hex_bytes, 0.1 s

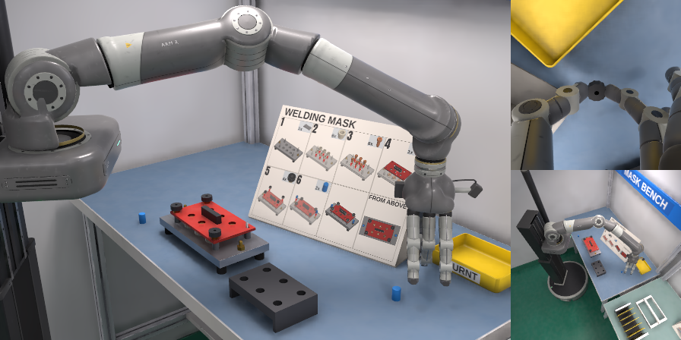R 326 624 1138, 0 100 0, -14 0 -99, 19, tips 0 -21 175, 30 98 175, 0 21 177, -30 107 171. Base. Camera 685, -1 36 93, 100 3 0

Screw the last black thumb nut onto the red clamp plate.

80480570880080165EF8E8008008008008008008008008008007ED810800800800
